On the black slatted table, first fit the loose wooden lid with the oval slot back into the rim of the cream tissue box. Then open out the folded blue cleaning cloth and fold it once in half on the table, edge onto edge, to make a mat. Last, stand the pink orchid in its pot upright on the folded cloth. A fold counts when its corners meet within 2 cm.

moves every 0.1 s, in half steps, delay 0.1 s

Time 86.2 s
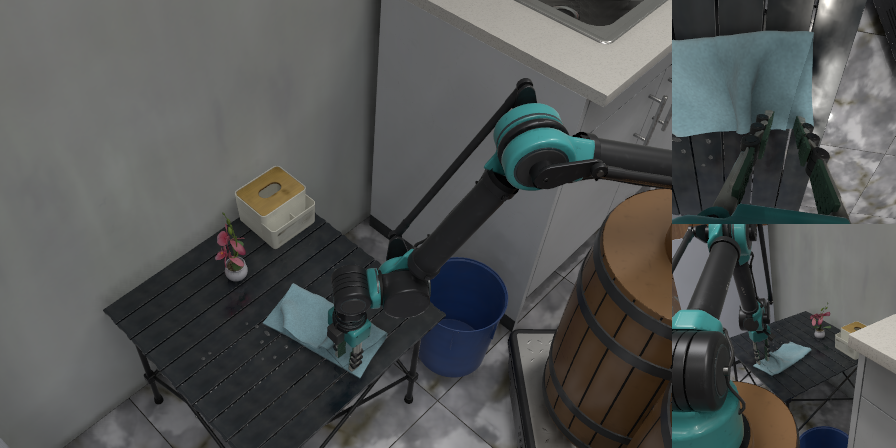C549 R506860467498600503566503425032

R496496507
R496498507500500500477
R495498506
R495498506500500500494
R495498504
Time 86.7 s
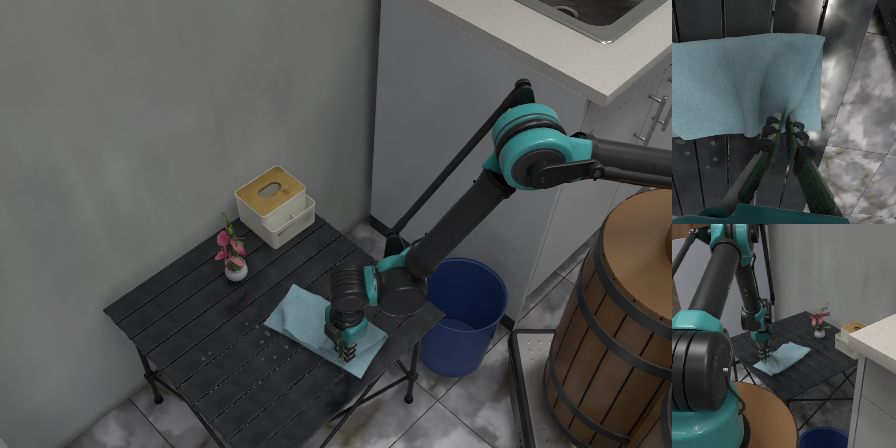C549 R504860469498600502566503425006

R495498504
hold
hold
hold
R505490494500494500500
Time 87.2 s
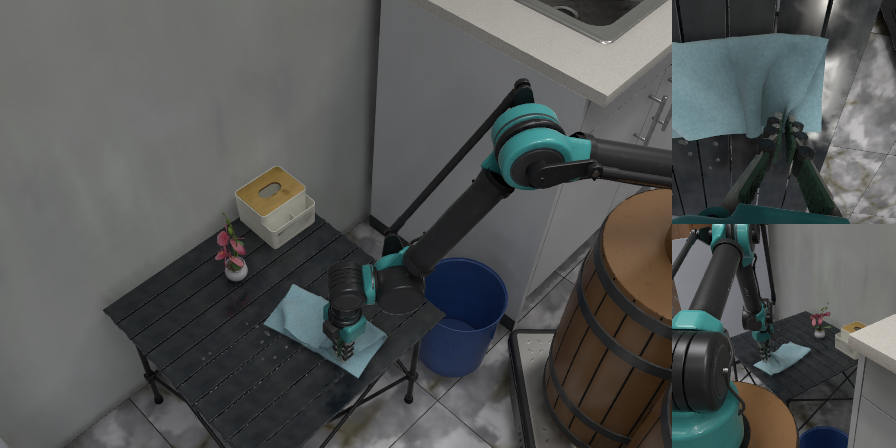C549 R503860470498600502566503425005

R508484488500488500500
R512486486500484500500
R512492486500482500500
R513496484500480500500
R514498485500480500500
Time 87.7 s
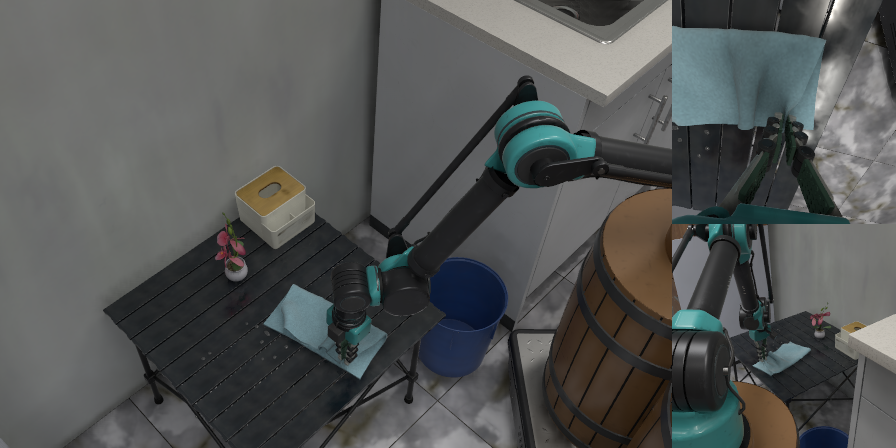C549 R506858467498600502575503434005

R514498487500482500500
R512496486500482500500
R511498488500484500500
R510502489500486500500
R509504491500488500500
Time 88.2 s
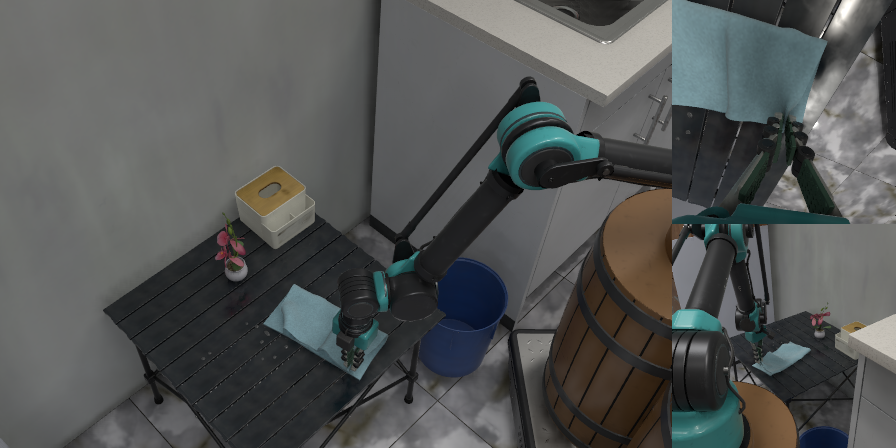C549 R509858464497600502585503447005

R509506491500490500500
R506502496500494500500
hold
hold
R501498498
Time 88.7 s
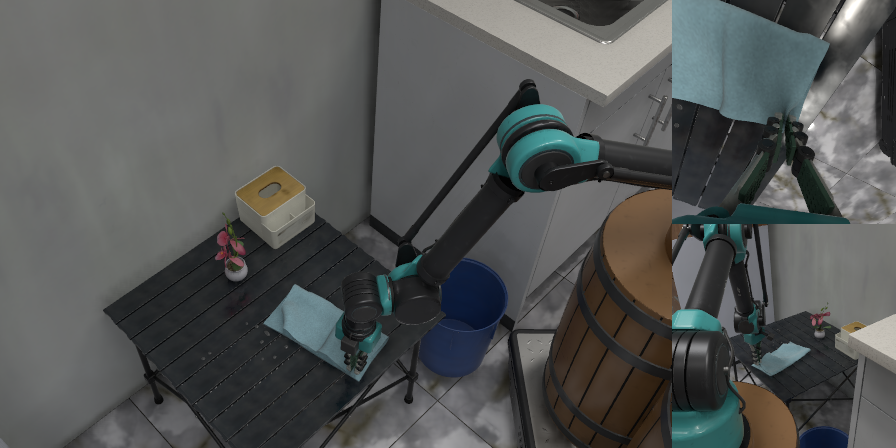C549 R510860462497600502588503452005

hold
hold
hold
R506498496500500500513
R513496493500500500525
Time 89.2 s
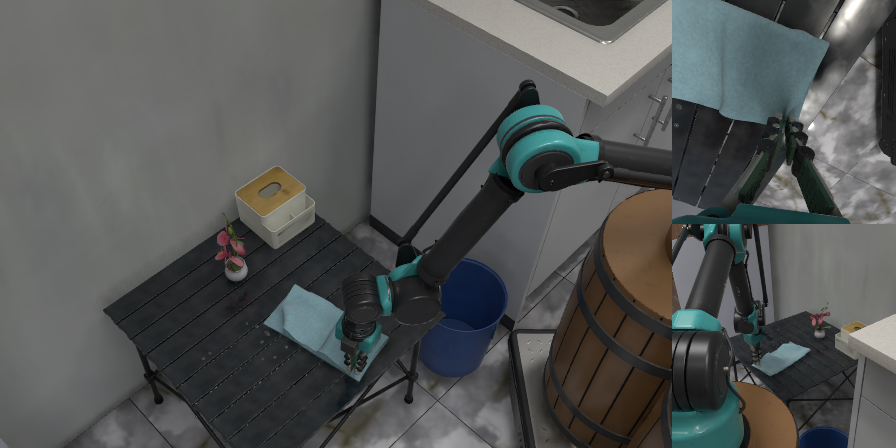C549 R510860462497600502588503452005

R515496492
R513496493
R508496497
hold
hold
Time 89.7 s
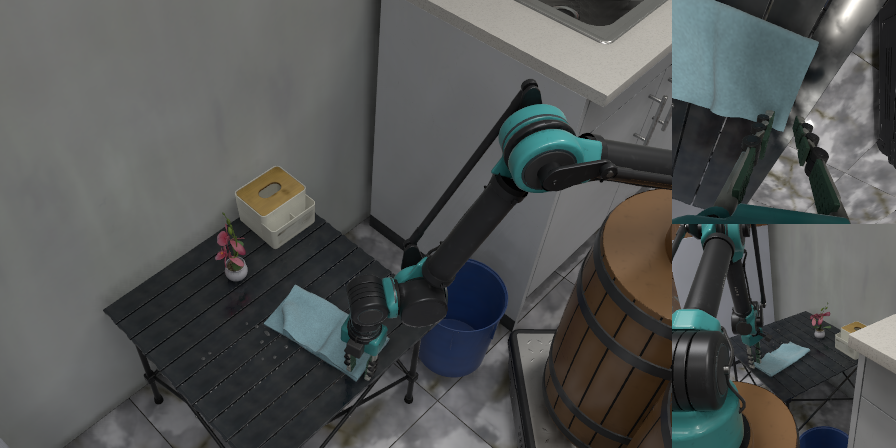C549 R513859461497600502588503452030

hold
hold
hold
R500470500
R495444504
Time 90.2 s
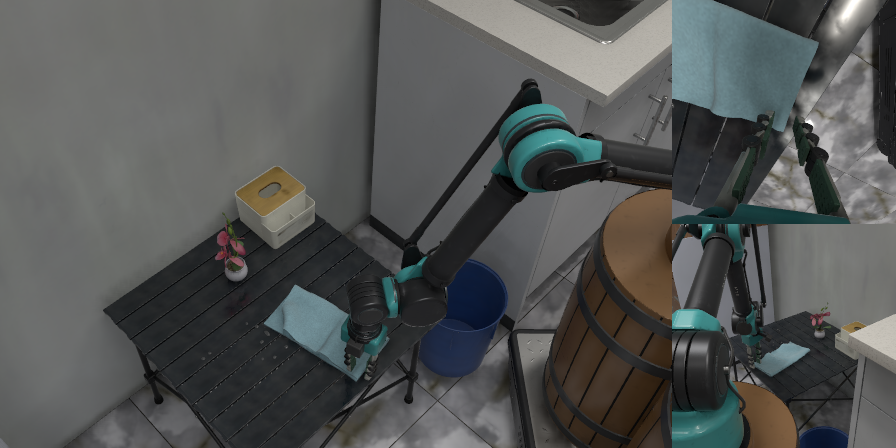C549 R513859461497600501588503452030

R473444527500500504500
R447462551501500507500
R430480570500500509500
R424490573500498509500
R422494577501498512500
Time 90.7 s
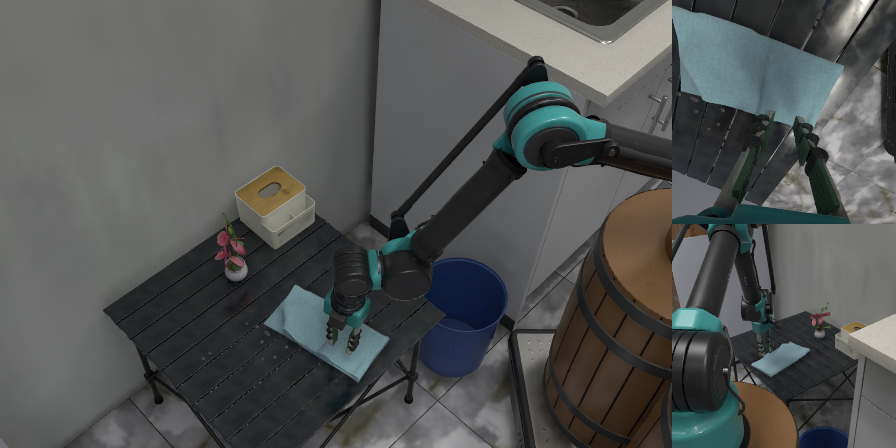C549 R501849472493600501587507452030

R422496577501500512500
R422496577501500512500
R422496577501498512500
R422494577501498512500
R427498573501500512505
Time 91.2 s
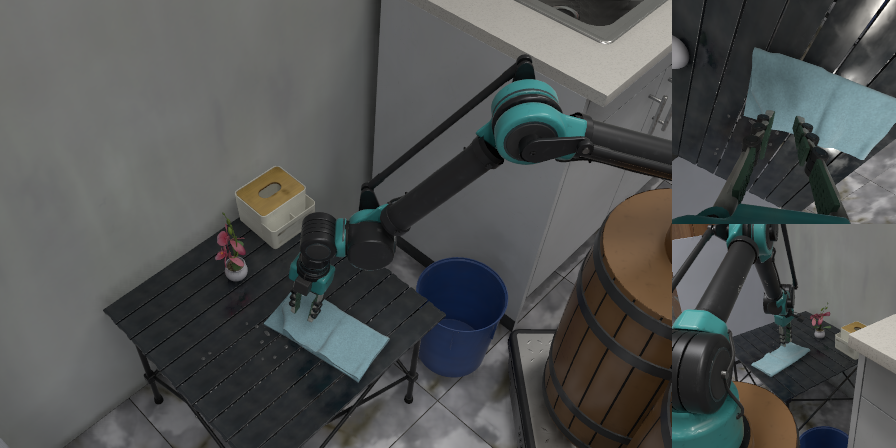C549 R480848493485599501587514453030

R446510553502500510500
R466520532
R484516514
R495504504501500503497
hold
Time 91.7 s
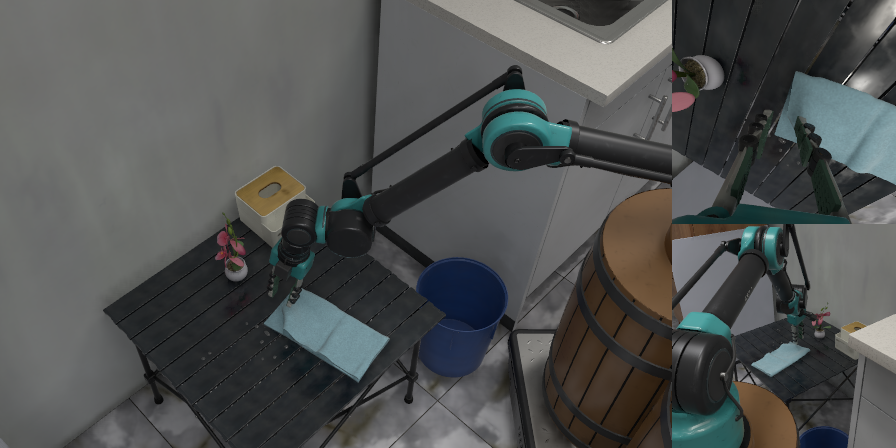C549 R469852503480598502587518453035

hold
hold
hold
hold
R504516500501498498500
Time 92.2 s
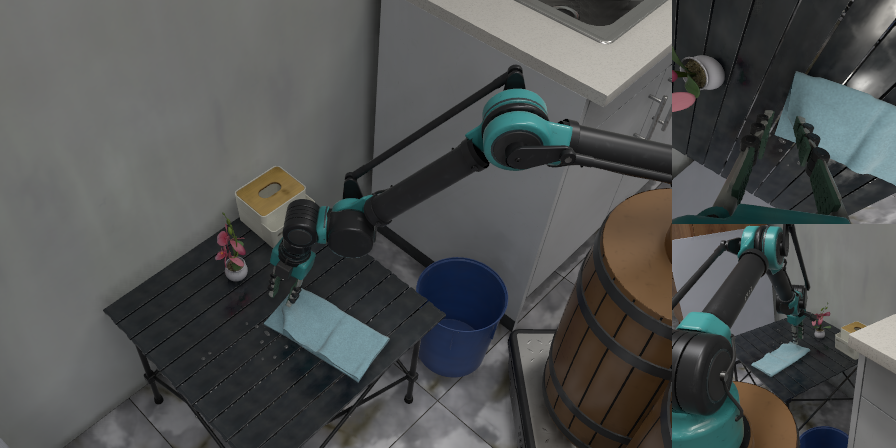C549 R470851503479598502586519454032

R509534500500494496500
R507536499500494496500
R505528498501496498492
R506514496
R508504497500500500484
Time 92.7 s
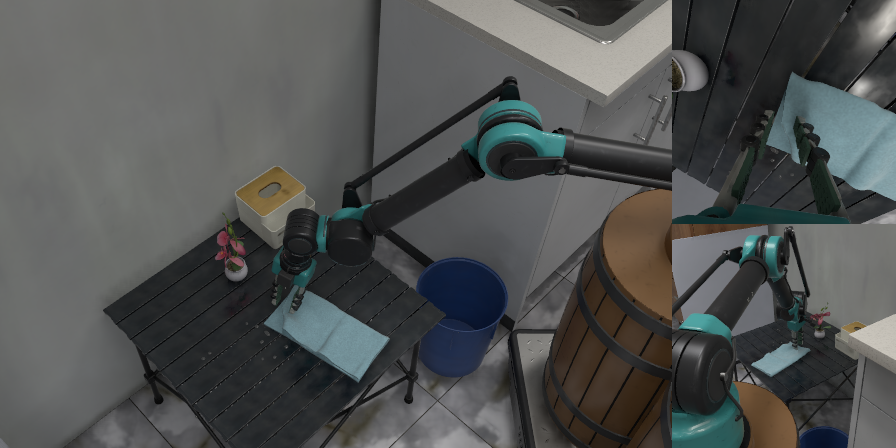C549 R471859503482598502589517457032

R511498497
R509500496500500500478
R509500496
R509500496500500500495
R508498497
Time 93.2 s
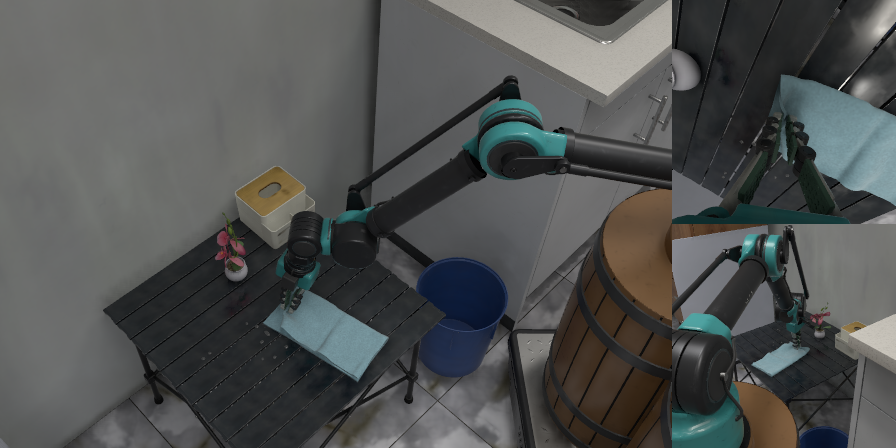C549 R473860502482598501589517457006

R506500496
hold
hold
R500496500500500500490
hold
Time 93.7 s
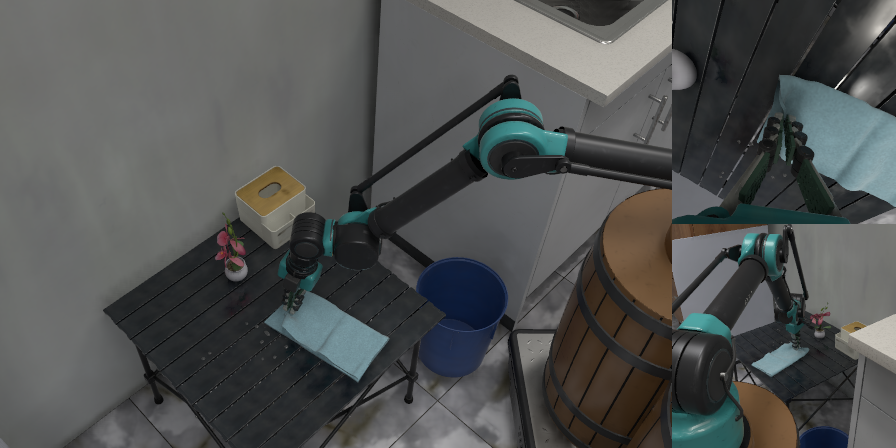C549 R474860501482598501589517457003

hold
R504492502495500502500
R504486505490500506500
R505482507486500511500
R504480505484500510500
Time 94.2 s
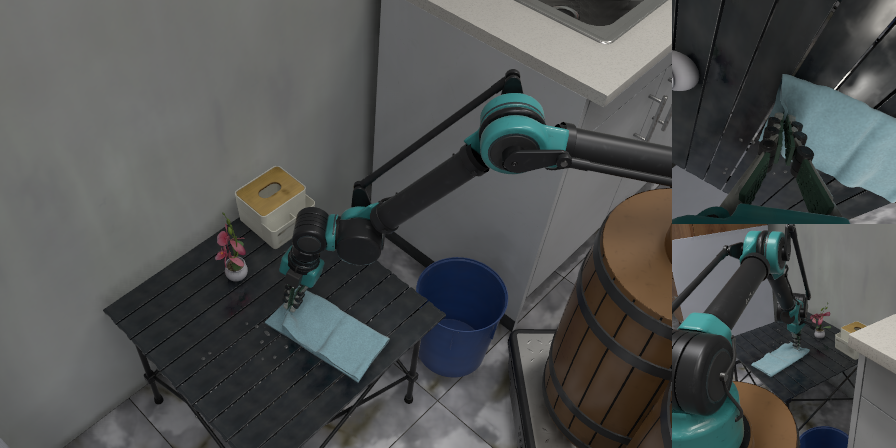C549 R474859502479598497588518456003

R504478505484500510500
R505478507484500510500
R505480507484500510500
R506482510485500508500
R506482510484500510500
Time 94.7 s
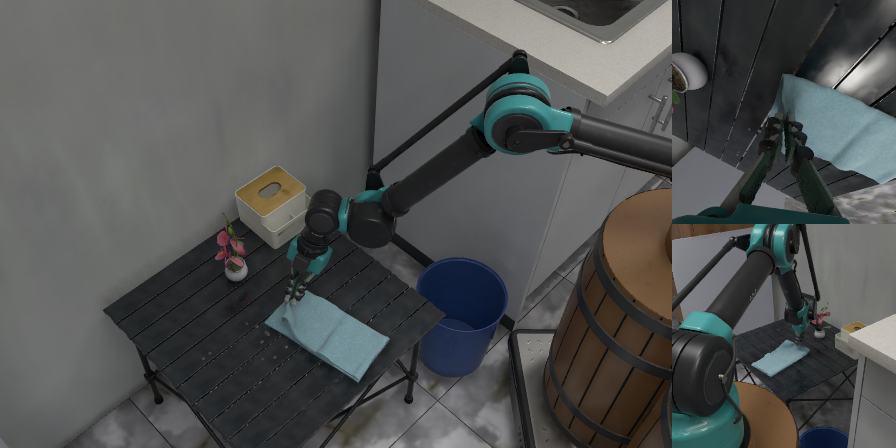C549 R475854504471594483586519453003

R505480512484500510500
R507480513484500510500
R506482510484500510500
R505482512485500508500
R505484512487500507500
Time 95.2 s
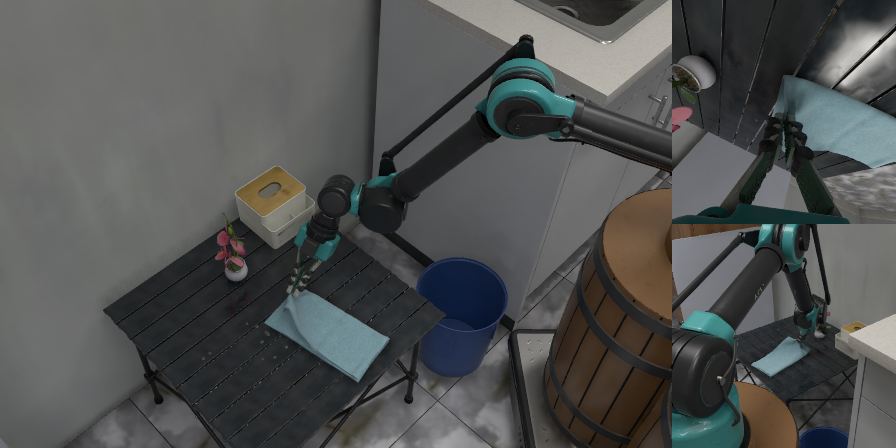C549 R477850507463588470585519450003

R504488506493500505500
R502494501496500503500
R501496498
hold
hold
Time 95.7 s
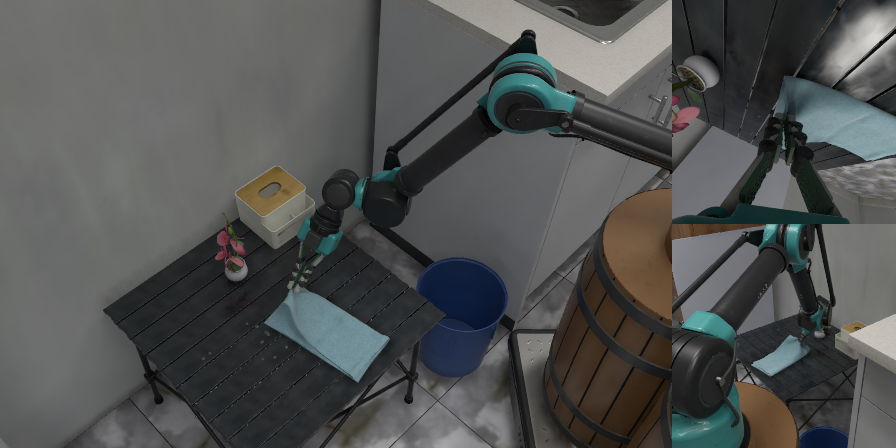C549 R477848508460585465584519450003

hold
R501500498
R493512492503500499500
R485524486508500497500
R481530484512500495500
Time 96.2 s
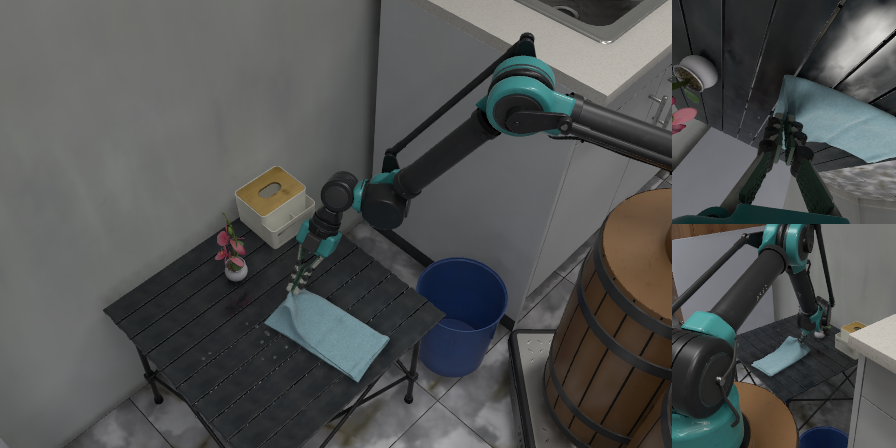C549 R476850507461586466585519450003

R483526485510502494500
R490516488510502494500
R496508494510500494500
R499504497509500496500
R500502496509500496500
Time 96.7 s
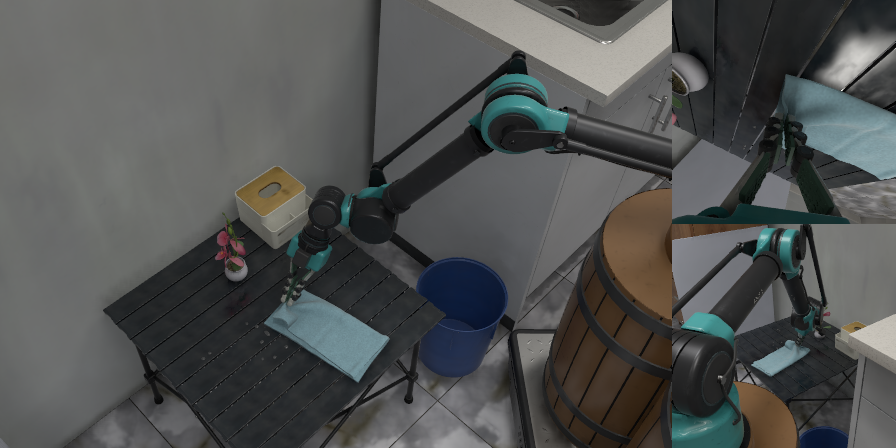C549 R473856504466590474585518451003

R500502496509500496500
R500502496510500494500
R499504497510500494500
R499504497509500496500
R499504497509500496500
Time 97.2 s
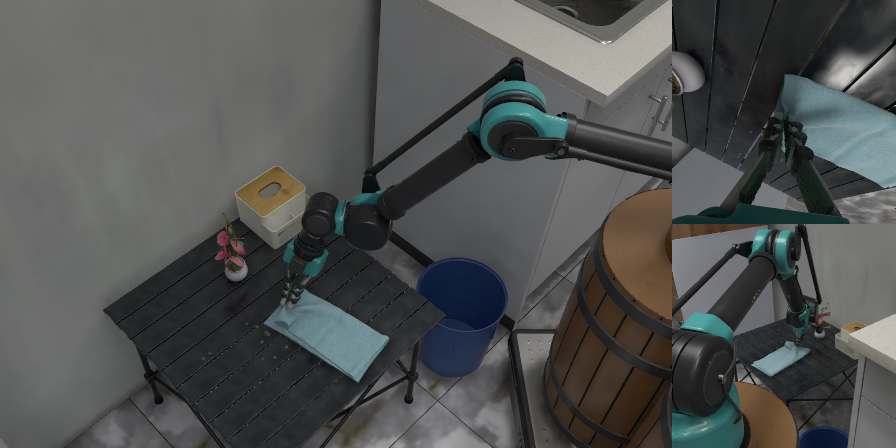C549 R473858504471594482586518453003

R500502496509500496500
R500502496510500494500
R499502497509500496500
R501500498506500496500
hold
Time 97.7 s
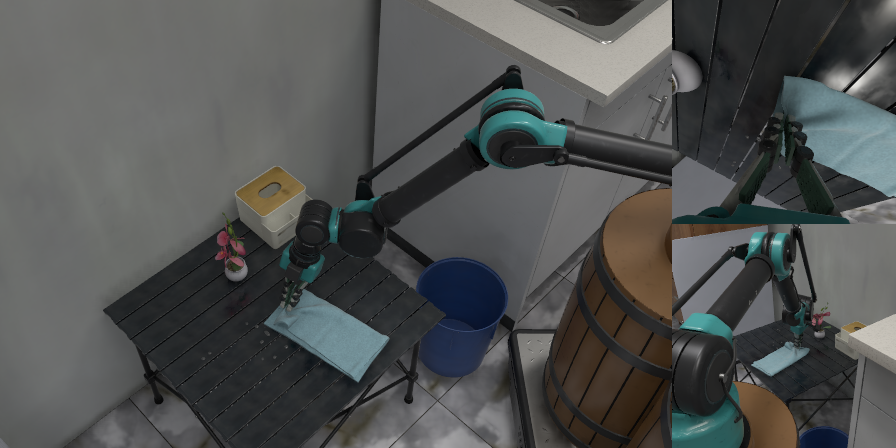C549 R472859503475596489587518455003

hold
hold
R500496500500506504500
R500494500498510508500
R503492499497512510500
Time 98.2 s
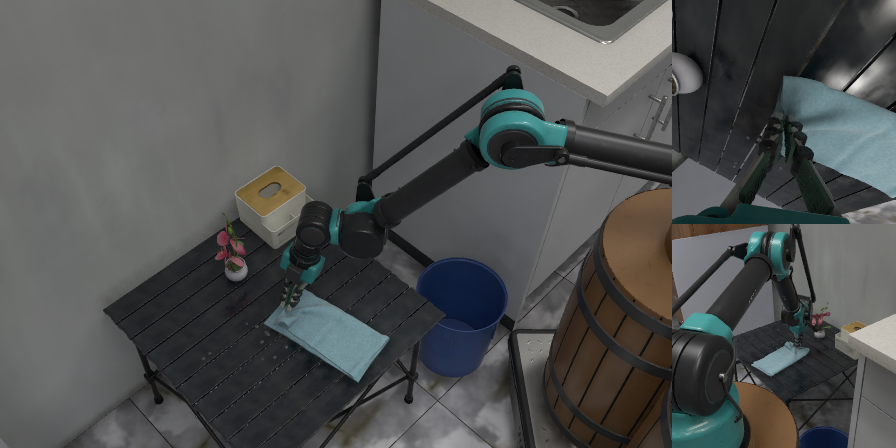C549 R472859503473596491586519452003

R502492501497514510500
R502492501500514509500
R502492501500514509500
R500490500497514510500
R500490500497514510500
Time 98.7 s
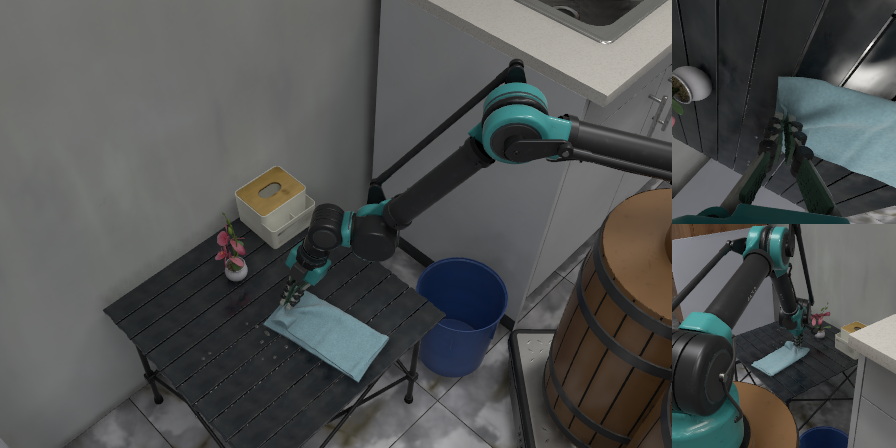C549 R473858503464593493577525442003

R502492501500514509500
R503494499500514509500
R502492501497514510500
R502490501497512510500
R502492501499512511500
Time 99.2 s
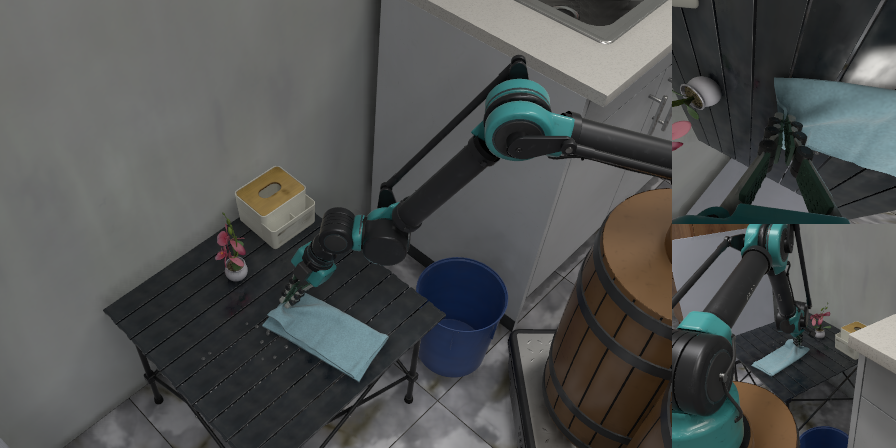C549 R473857503455589496567530432003

R500492500500514509500
R502492501498514508500
R502492501498512508500
R502494501499508506500
hold
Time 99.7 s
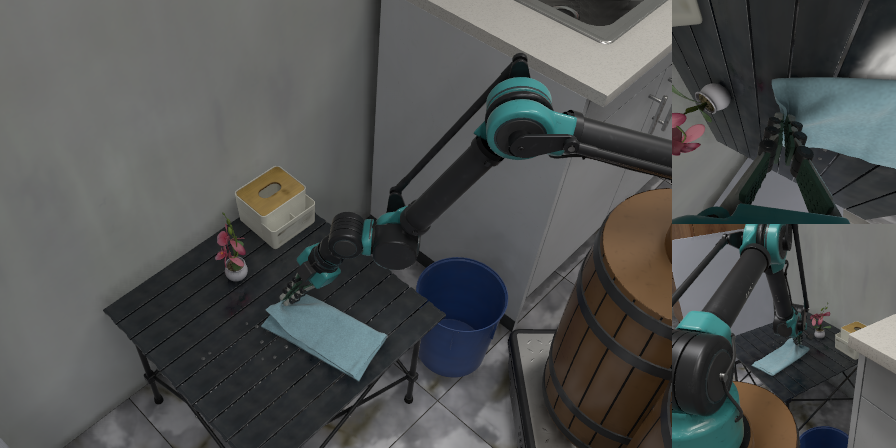C549 R473855504448586500557534425003

hold
hold
hold
R497504496504496497500
R497510492505490496500
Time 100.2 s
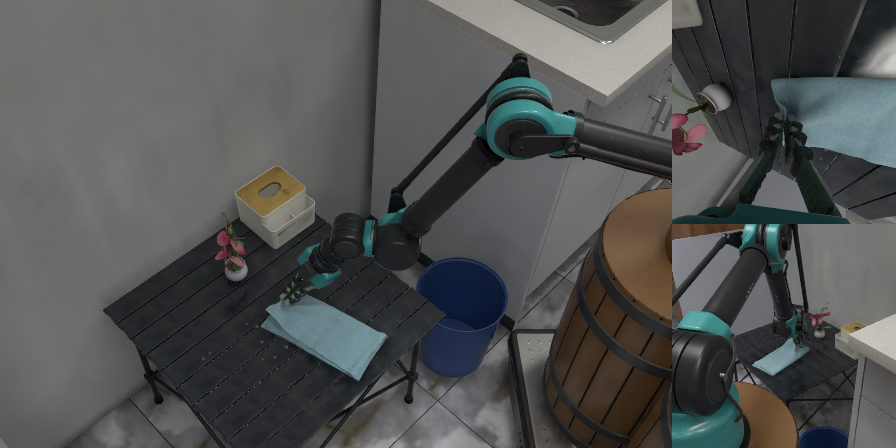C549 R473855504448586501556535425003

R497512489505488496500
R496508491505490496500
R496506494506492492500
R499502497507492490500
R499500497507492490500
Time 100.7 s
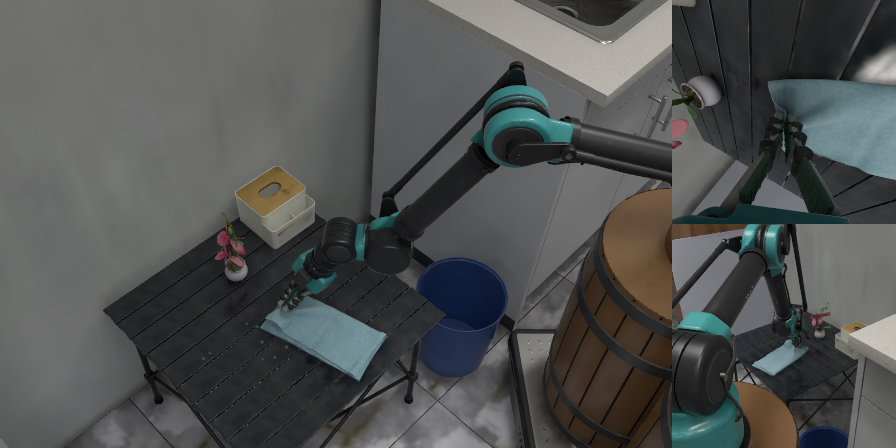C549 R472859502454589501565534432003

R499500497507492490500
R499500497507494490500
R500498500507494490500
R500498500507494490500
R500498500506494492500
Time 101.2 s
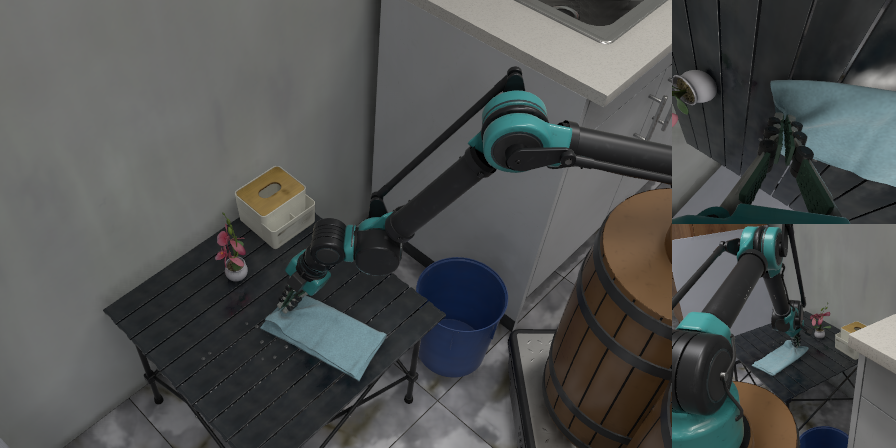C549 R471859501462592504572532439003

R500498500505496496500
hold
hold
R496496503500500500515
R492496507500500500525
